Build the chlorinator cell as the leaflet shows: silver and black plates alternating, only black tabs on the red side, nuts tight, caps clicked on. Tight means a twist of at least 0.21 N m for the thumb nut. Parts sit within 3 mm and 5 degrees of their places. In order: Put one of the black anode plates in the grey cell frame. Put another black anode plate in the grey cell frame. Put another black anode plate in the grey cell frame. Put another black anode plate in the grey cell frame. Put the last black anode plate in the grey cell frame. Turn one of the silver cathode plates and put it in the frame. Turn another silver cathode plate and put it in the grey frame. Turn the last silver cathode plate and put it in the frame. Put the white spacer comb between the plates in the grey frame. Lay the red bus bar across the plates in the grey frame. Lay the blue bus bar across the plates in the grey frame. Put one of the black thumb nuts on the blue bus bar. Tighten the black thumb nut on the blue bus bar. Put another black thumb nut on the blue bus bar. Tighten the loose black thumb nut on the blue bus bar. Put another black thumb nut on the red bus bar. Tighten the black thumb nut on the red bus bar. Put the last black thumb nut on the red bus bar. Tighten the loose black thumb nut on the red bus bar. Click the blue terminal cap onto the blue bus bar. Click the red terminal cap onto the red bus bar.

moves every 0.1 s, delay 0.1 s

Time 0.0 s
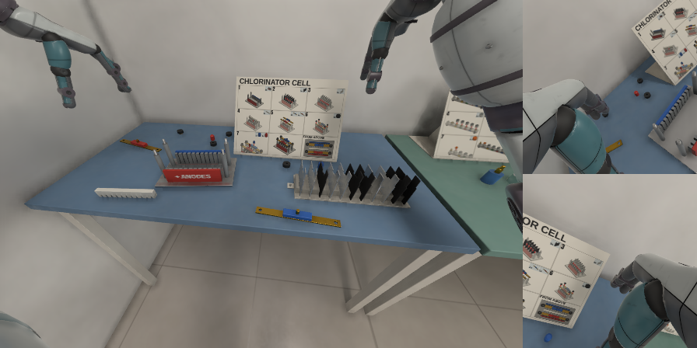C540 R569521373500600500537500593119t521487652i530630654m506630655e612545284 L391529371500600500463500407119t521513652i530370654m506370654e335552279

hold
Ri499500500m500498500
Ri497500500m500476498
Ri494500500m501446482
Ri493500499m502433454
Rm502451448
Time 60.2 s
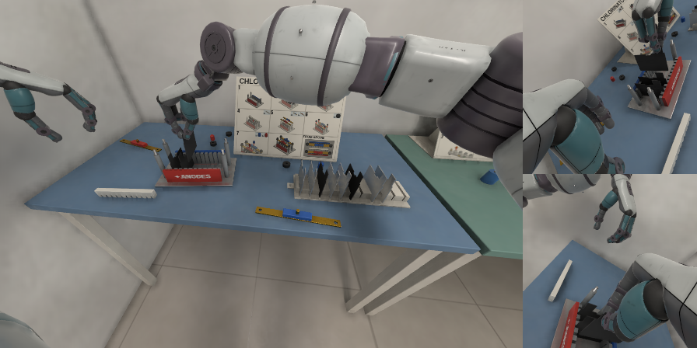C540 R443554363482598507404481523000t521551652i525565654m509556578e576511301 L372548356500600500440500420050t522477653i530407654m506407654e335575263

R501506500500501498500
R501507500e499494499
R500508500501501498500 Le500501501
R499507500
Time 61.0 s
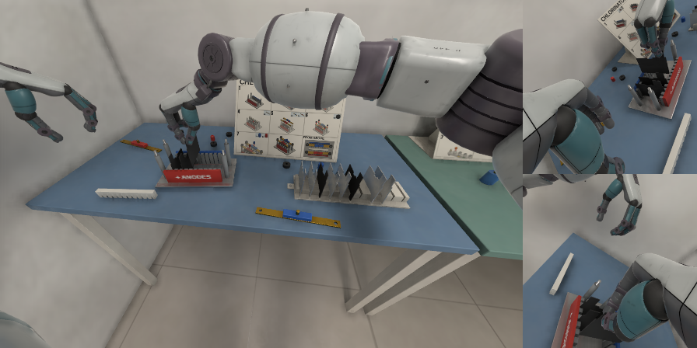C540 R443559363487599507404485525000t521551652i525565654m509556578e575510301 L372548356500600500440500420050t522477653i530407654m506407654e335574263

R500497501
hold
hold
hold
R500500500
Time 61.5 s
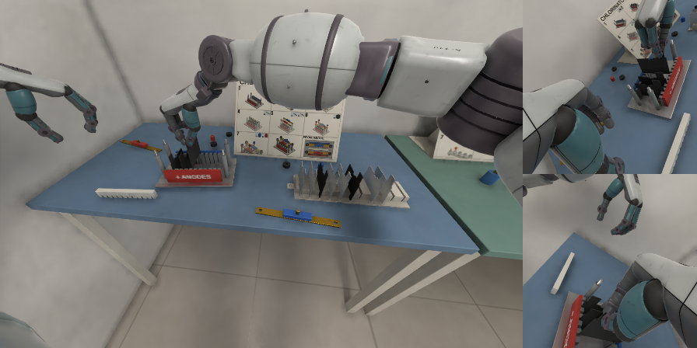C540 R443560363487599507404485525000t521551652i525565654m509556578e575510301 L372548356500600500440500420050t522477653i530407654m506407654e336575263

R499501500
R499503500t510530486
R499503500
R499504500
R499504500
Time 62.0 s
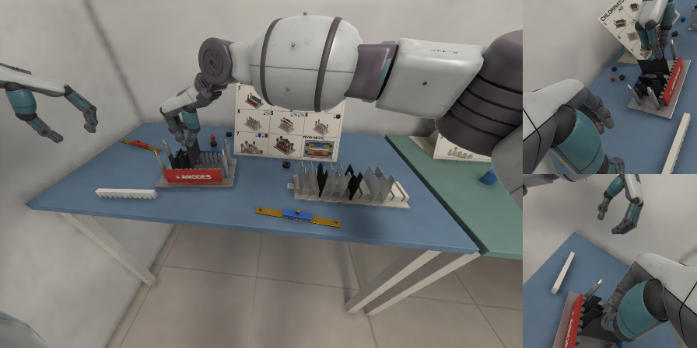C540 R443561363487599507404485525000t521551652i525565654m509556578e575511301 L372548356500600500440500420050t522477653i530407654m506407654e336575263

R500504500
R500503500
R500504500
R500505500
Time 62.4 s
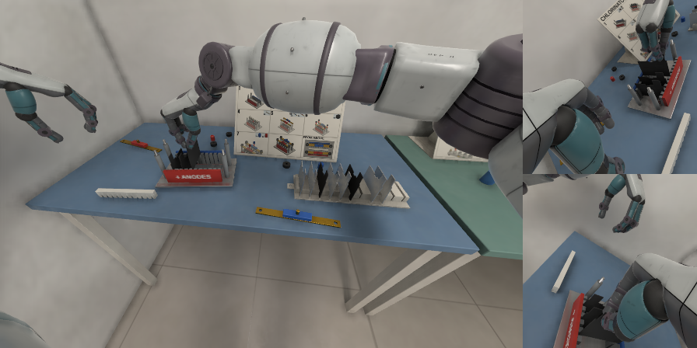C540 R443562363487599507404485525000t521551652i525565654m509556578e575512301 L372548356500600500440500420050t522477653i530407654m506407654e336575263

R500506500
R500505500
R500505500
R500505500
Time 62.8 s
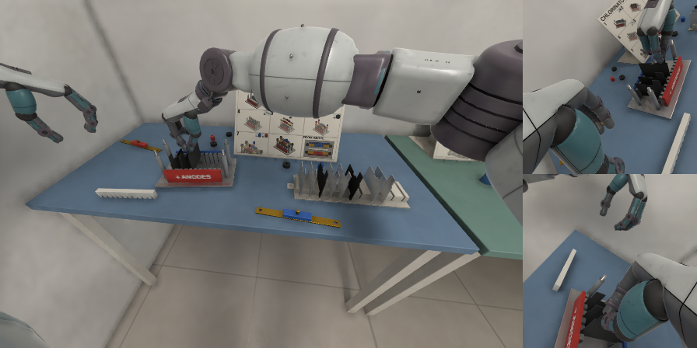C540 R443565363487599507404485525000t521551652i525565654m509556578e575513302 L372548356500600500440500420050t522477653i530407654m506407654e336575263

R500506500
R500506500
R500506499
R500506499e501499500
